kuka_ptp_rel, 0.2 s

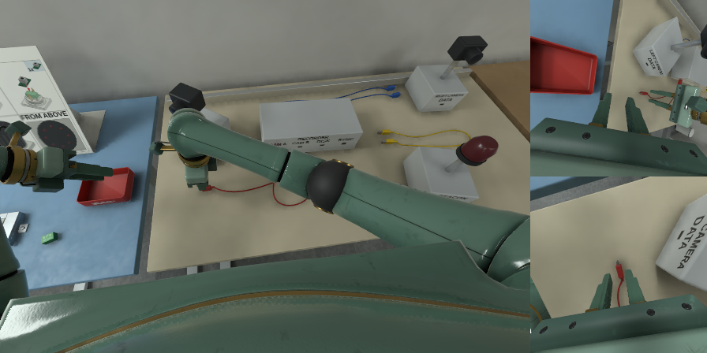R joints 49 -13 -63 67 72 -111 9, 411 132 57, 0 13 -99, 100 1 0, 24. L joints 9 28 20 111 110 -133 56, 412 344 144, 28 -48 -83, -5 -87 49, 26. Torso joints 377. Base. Camera 117 -7 595, 47 -6 -88, -12 -99 0

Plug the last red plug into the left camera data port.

R: PTP_REL {A1 -0.09, A2 -1.21, A3 -0.56, A4 -3.86, A5 -1.52, A6 3.45, A7 -4.04}
L: PTP_REL {A1 0.02, A2 -0.01, A3 0.03, A4 -0.10, A5 0.00, A6 -0.01, A7 -0.08}
